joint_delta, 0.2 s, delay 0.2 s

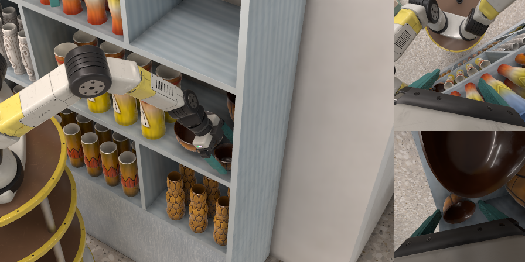R joints 2 48 9 92 105 -23 -77, 788 -136 873, 53 -11 -84, 53 82 23, 106. L joints -5 -11 17 83 -6 111 20, 339 108 1380, 0 0 -100, 0 100 0, 110. Camera 432 -1378 2254, 14 70 -70, 98 -20 0

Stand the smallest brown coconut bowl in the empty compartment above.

R503506506492507492488500
